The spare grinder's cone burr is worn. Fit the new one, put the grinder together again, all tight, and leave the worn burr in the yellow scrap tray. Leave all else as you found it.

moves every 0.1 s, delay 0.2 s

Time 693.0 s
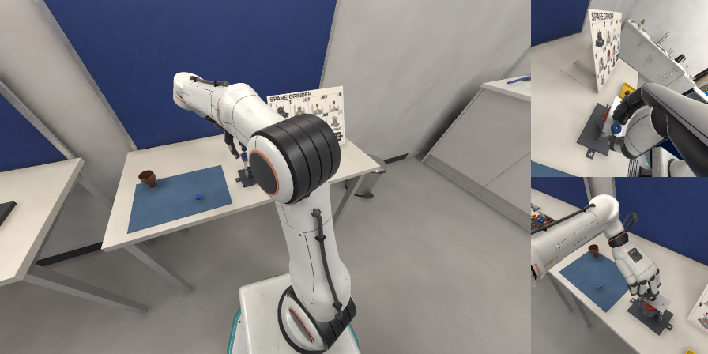C546 R478612393501600500595499531036t521537677i534595678m509595678r486557594l469556584e509539295

R501499499501473500500
R501499499501473500500
R501498499501473501500
R502498500501474501500
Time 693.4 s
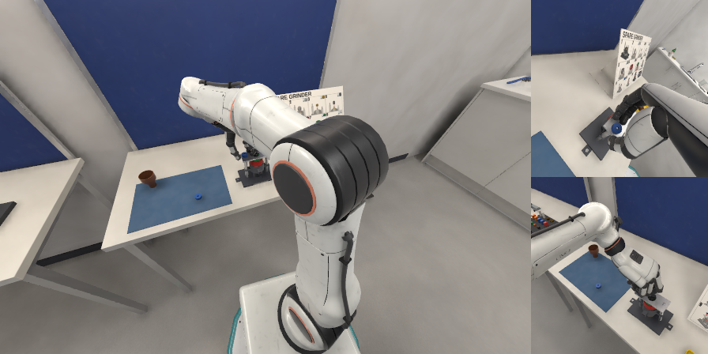C546 R477612393501600500575500566036t521537677i534595678m509595678r486557594l470555585e517534285

R502498499501474501500
R501499499501474501500
R501498499501473501500
R501499499501474501500
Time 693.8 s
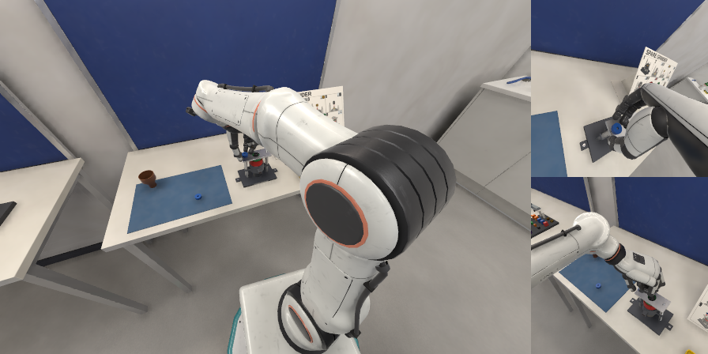C546 R477612393501600500544500590036t521537677i534595678m509595678r486557594l470555585e524532276

R502499499501475501500
R502499500501477501500
R501498500501479501500
R501499499500481501500
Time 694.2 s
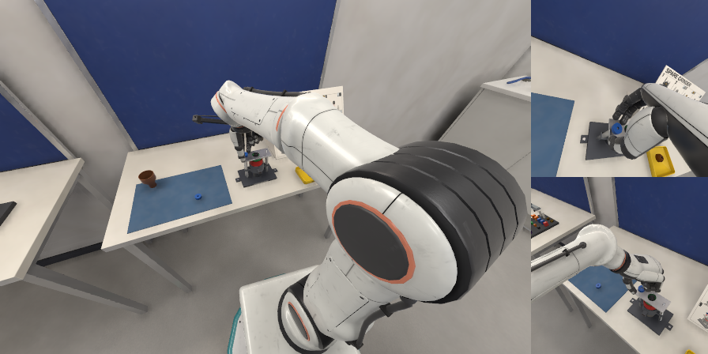C546 R477612392501600500506500600036t521537677i534595678m509595678r486557594l470555585e529532269

R501500499500482501500
R501499500500483501500
R501499500500484501500
R501499500500484501500
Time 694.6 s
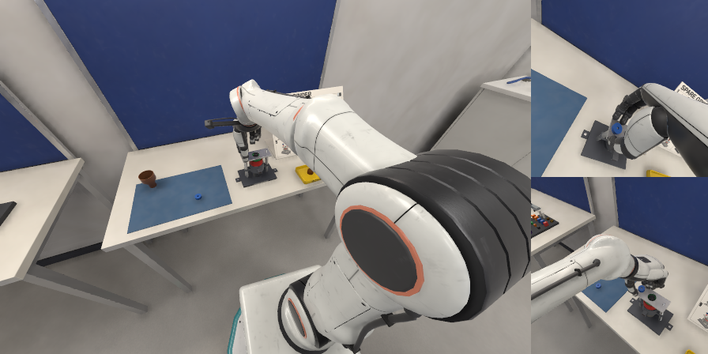C546 R477612392501600500475500597036t521537677i534595678m509595678r486557594l470555585e530532267

R501500500500484501500
R501499500500484501500
R501499500500484501500
R501499500500483501500
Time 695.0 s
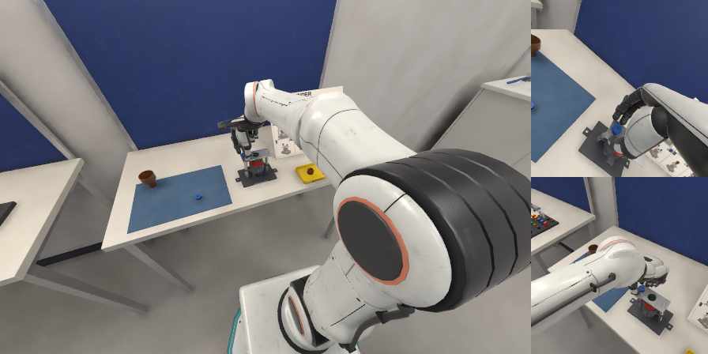C546 R477612392500600500455500589036t521537677i534595678m509595678r486557594l470555585e529532268

R501499499499481501500
R501500499499480501500
R501499500500480501500
R501500500499478501500
